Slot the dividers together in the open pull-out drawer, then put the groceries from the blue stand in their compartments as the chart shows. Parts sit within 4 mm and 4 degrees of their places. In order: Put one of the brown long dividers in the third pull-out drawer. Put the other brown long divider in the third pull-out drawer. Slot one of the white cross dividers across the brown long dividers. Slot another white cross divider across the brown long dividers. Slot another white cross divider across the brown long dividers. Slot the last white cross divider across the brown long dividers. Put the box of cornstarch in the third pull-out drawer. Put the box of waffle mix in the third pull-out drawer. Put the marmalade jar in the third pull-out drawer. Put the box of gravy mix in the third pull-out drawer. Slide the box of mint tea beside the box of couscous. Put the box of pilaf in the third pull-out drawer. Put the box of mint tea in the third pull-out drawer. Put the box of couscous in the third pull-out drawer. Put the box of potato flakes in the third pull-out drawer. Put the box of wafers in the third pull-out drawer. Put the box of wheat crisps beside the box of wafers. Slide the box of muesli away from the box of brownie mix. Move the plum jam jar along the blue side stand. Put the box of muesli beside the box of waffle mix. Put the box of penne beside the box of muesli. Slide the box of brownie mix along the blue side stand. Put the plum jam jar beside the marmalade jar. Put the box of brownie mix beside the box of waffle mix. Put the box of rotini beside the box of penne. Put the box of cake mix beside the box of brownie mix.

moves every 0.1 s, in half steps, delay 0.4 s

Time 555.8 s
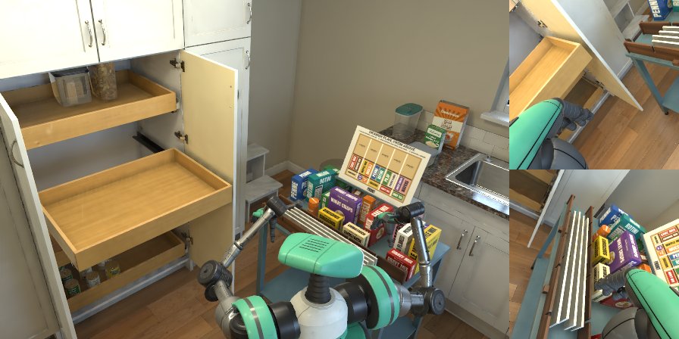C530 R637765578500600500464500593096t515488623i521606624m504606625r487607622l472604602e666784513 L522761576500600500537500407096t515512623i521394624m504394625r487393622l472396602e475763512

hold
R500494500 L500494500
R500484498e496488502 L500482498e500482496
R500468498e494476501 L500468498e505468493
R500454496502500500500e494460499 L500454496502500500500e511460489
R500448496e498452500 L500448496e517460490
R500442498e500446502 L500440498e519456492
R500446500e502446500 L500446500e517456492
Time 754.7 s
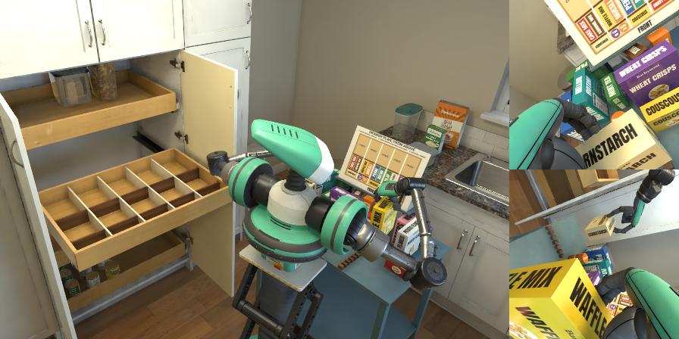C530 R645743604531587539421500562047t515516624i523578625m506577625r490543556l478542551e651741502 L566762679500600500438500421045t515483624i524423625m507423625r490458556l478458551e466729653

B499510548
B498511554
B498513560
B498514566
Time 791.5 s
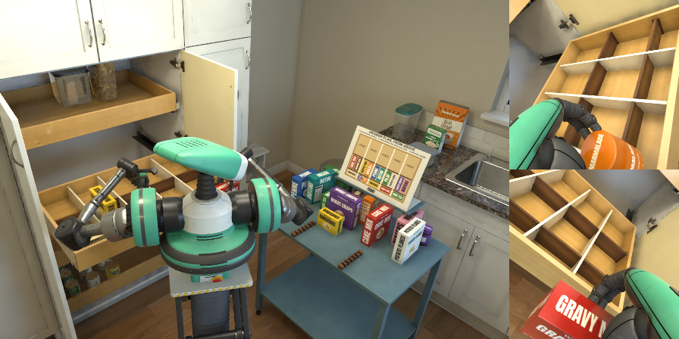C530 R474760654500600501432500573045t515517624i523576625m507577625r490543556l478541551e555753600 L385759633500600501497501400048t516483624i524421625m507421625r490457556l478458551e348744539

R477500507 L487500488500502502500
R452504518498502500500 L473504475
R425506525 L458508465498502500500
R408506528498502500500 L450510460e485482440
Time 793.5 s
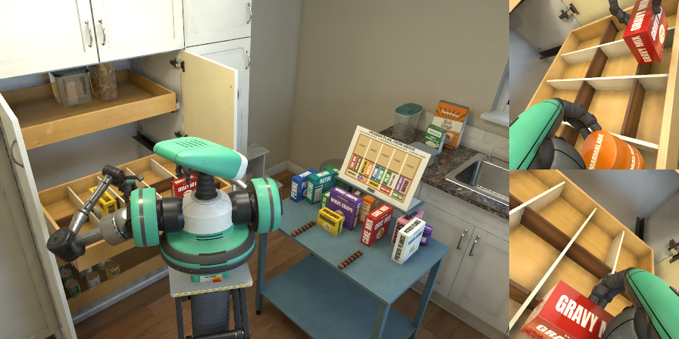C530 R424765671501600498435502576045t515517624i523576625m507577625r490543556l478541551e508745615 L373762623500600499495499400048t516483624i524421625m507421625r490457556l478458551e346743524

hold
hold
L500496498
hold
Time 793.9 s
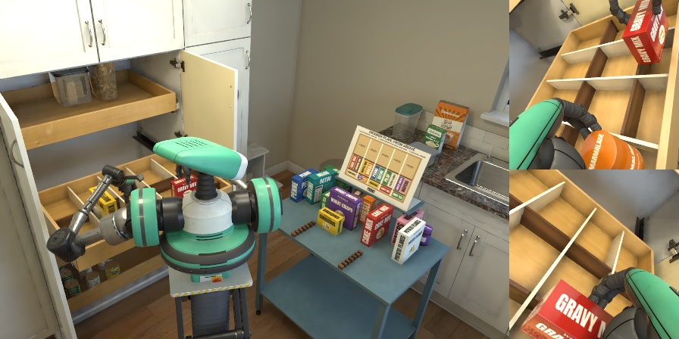C530 R424766671501600498435502576045t516517624i523577625m507576625r490543556l478541551e509745615 L373762623500600499495499400048t516483624i524421625m507421625r490457556l478458551e346743524

R502510500502498500500 L500510498500502500500
R506534501504492502500 L500534498498504500500
R506560501504492502500 L500558500498504500500
R506572501 L500570500
R502572500502498500500 L500572498t503457484i497524495m499522494
R500566500 L500566498
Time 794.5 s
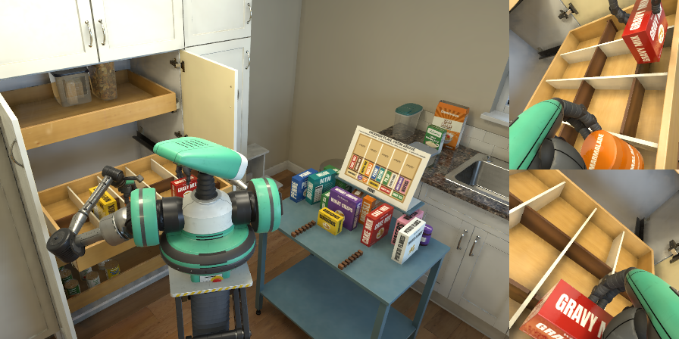C530 R424767671501600498434502575045t516517624i523577625m507576625r490543556l478541551e509746614 L373764623500600499494499400048t516483624i524421625m507421625r490457556l478458551e346743524

R500556500 L500556498
R500544500t503543484 L500542498
R500528498 L500526498
L502510500
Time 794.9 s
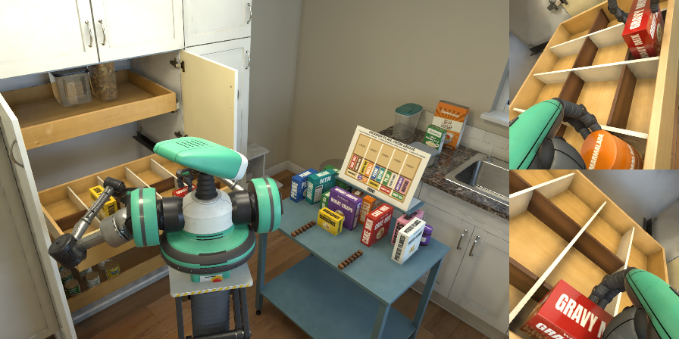C530 R425782671500600500432500573045t516517624i523577625m507576625r490543556l478541551e512752611 L372779623500600498493498400048t515483624i524421625m506421625r490457556l478458551e348746520

R500500498
R500500500
hold
R500502500t501523495i500488498m499489497 L500504500t501477495i498512498m500512497
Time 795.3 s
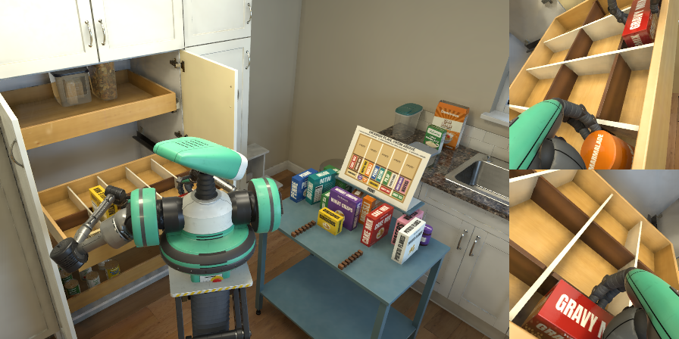C530 R425790671500600500431500573045t516517624i523576625m507576625r490543556l478541551e512755609 L372786623500600498493498400048t515483624i524421625m506421625r490457556l478458551e349749519

Rt500501500i500500501m500499500 Lt500499500i500501500m500501500
Rt500499500i500501500m500501500 Lt500501500i500499500m500499500
Rt500499500i499501500m500501500 Lt500501500i500498500m500498500
Rt500499500i500501500m500501500 Li500497500m500497500
Rt500498500i500502500m500502500 Lt500501500i500497500m500497500
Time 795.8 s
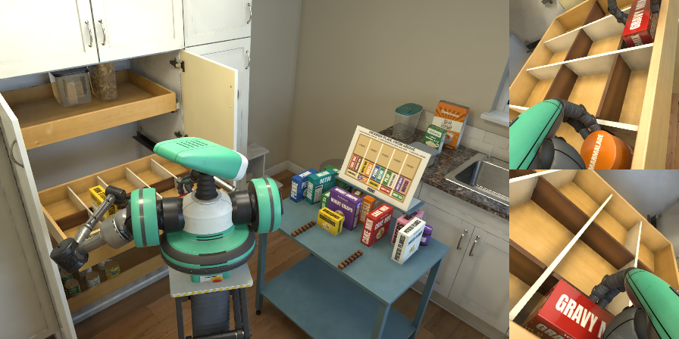C530 R425790671500600500432499573046t516516624i523577625m507577625r490543556l478541551e512755609 L373786623500600499493499400049t515484624i524421625m506421625r490457556l478458551e350749519

Rt500492500i500508500m500507500r500500503l500499502 L500498500t500508499i500493500m500493500r500502503l500501503
Rt500493500i500507500r500499504l501497503 Lt500508500i500495500m500495500r500501503
Ri500503500m499503500r500497504l501498505 Lt500504500i500499500m500499500r500502506l501502506
Rt499493500i501498500m499498500r500498505 Lt500499500i500502500r500500504l500501503
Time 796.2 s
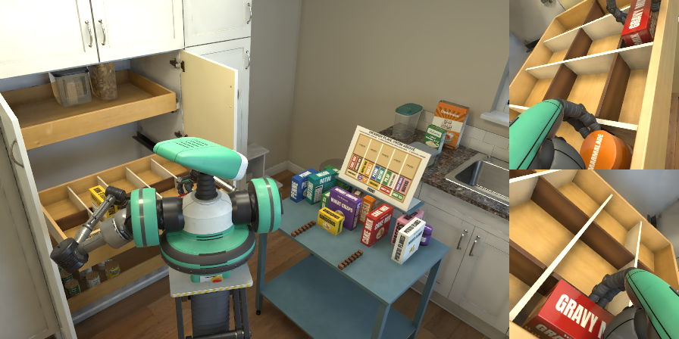C530 R424790671500600500432500573050t516514624i523579626m507579625r490543556l478541551e512755609 L373787623500600498493498400054t515487624i524418625m506418625r490457556l478458551e350750519

Ri501497500r500500504l500500503 Lr500500503l500500503
Rt499493500r500500504 Lr500500502l500500502
Rr500500502l500500502 Lt500499500r500500502
Rr500500502 Lr500500502
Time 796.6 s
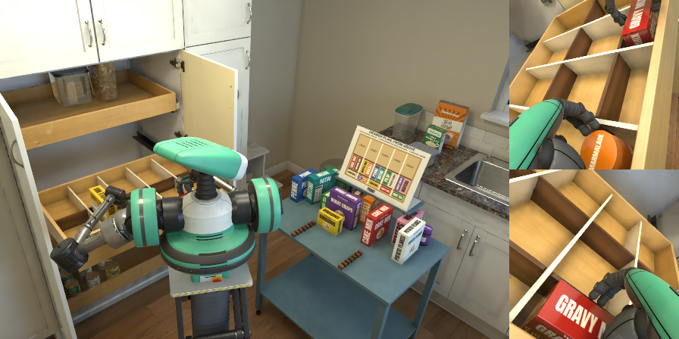C530 R424790671500600500432500573058t516513624i523586626m506585626r490540560l479539555e512755609 L372787623500600498493498400065t515494624i524414625m506414625r490459561l478460556e350749519

Rt499492500l500500502 Lr500500502l501500501
hold
R504490498 L500488498r500501501
R504468498t499491500 L500468498l500501501
R512446497502498498500 L502442500
R524432499509496493500t500499500 L502420500
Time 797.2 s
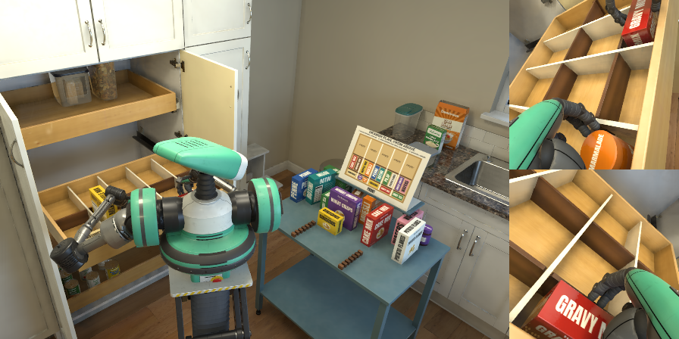C530 R424790671500600500432500573055t515513624i524583626m506583626r490540566l478539559e512755609 L372787623500600498493498400062t515492624i524415625m506415625r490459565l478460559e350749519

R544436501516494488500t501505500 L502408500
R564454503524492483500t501506500 L502402500500502500500
R578468503529490479500e568492506 L508408499502510500500
R582472502529490477500e572490504 L519420496502520502500
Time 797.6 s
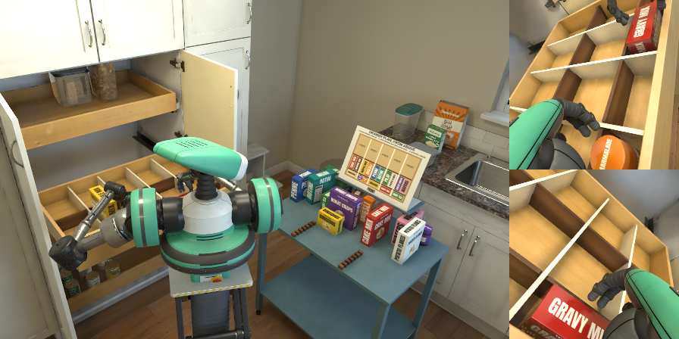C530 R426783671501600502431499572063t514505624i524583626m506583626r490540566l478539560e512754610 L373779623500600498493498400062t515492624i524415625m506415625r490460566l478461560e348748519

R582470502529490477500 L531444496504528504500
R582472502529490477500 L535472496503534506500
R582474504529490475500 L535492496503536506500
R580474503529490475500 L537500494504536504500
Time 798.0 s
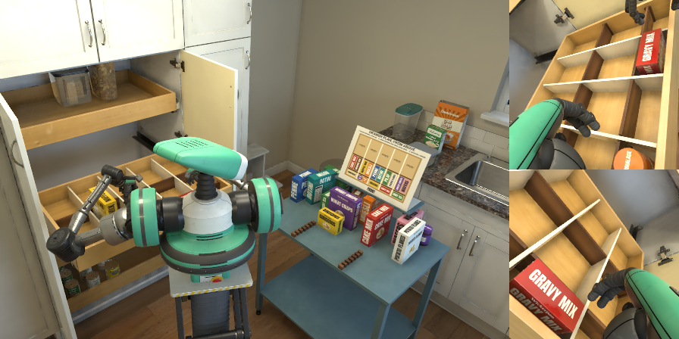C530 R439774672512597519426496568058t515510624i524583626m506583626r490540566l478539560e522752612 L374760623500600500489499401062t515492624i524415625m506415625r490460566l478461560e346742524

R580474503529490477500 L537500494505536505500
R582474504529490477500 L537498494505538505500
R582474504529490477500 L537498494505538505500
R582474504529490477500 L537498494504536504500
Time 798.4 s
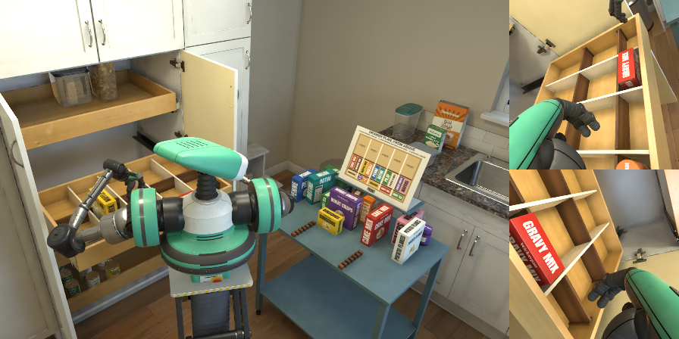C530 R457767673526588540421495561058t515511624i524583626m506583626r490540566l478539560e537750611 L380755622495600502465501406062t515492624i524415625m506415625r490460566l478461560e345741527

R580476503529490477500 L537498494503536506500
R580476503529490477500 L537498494503536506500
R570478502524492481500 L537498496505536505500
R556482503520494484500 L535498494505536505500
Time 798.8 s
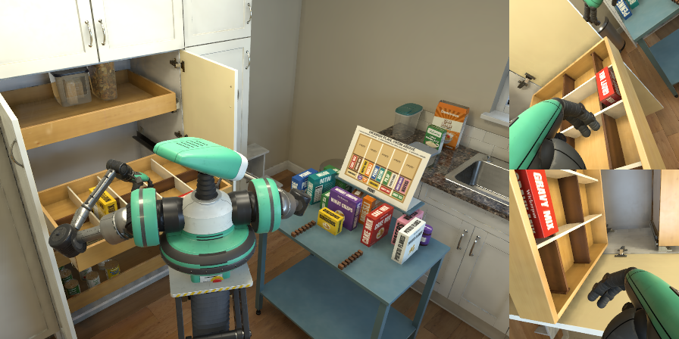C530 R474762674535573560416496554058t515511624i524583626m506583626r490540566l478539560e553746606 L388754621493599508442503419062t515492624i524415625m506415625r490460566l478461560e345742529

R536488502513496489500 L535500494504536504500
R516494502 L533500494504536504500
L529500497504532504500
L523498497504524504500
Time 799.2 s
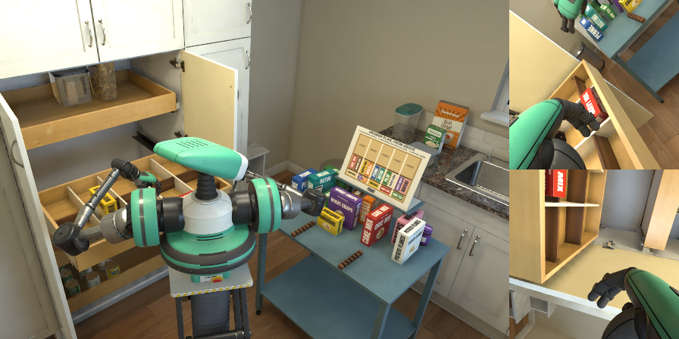C530 R489756675539555574412499547058t515511624i524583626m506583626r490540566l478539560e568740598 L395754620492599513423502436062t515492624i524415625m506415625r490460566l478461560e346744533

L514498498502516502500
hold
L502500500
L500500500
